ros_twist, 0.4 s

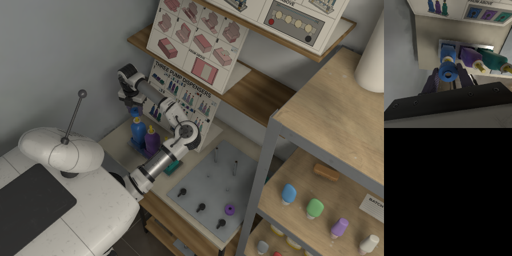R 618 301 237, 0 -1 -100, 35 -94 1, 42. Base. Camera 6 -603 1423, 46 43 -78, 67 -74 -1

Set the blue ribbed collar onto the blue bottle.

twist: {linear: {x: 0.000, y: 0.000, z: -0.014}, angular: {x: 0.00, y: 0.00, z: 0.00}}
gripper: {position: 0.036}
cmd_vel: {linear: {x: 0.000, y: 0.000}, angular: {z: 0.000}}
